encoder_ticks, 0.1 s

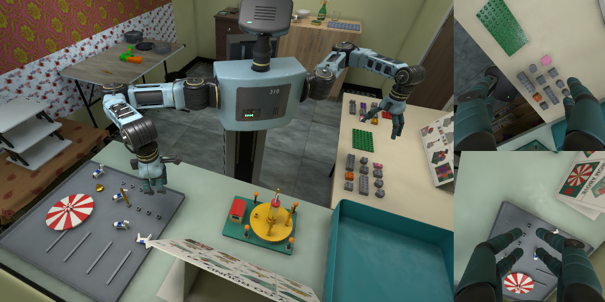R joints 93 98 -82 126 97 -99 32, 338 -389 971, 0 1 -100, 100 -6 0, 20, tips 19 -18 131, 19 18 131, -19 18 131, -19 -18 131. L joints 84 142 -75 131 -78 96 13, 168 505 977, 0 -1 -100, 92 39 0, 112, tips 19 66 131, 19 -66 131, -19 -66 131, -19 66 131. Torso joints 646. Base. Camera 838 -254 1575, -72 12 -69, 16 99 1
3108,3159,1120,3482,3152,921,2416,20,19,-18,131,19,18,131,-19,18,131,-19,-18,131,3008,3658,1198,3535,1156,3138,2201,112,19,66,131,19,-66,131,-19,-66,131,-19,66,131,646,0,0,2048

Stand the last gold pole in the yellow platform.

3146,3289,1083,3460,3127,906,2410,20,19,-19,131,19,18,131,-19,18,131,-19,-18,131,3014,3657,1195,3536,1152,3141,2202,112,19,66,131,19,-66,131,-19,-66,131,-19,66,131,646,0,0,2048
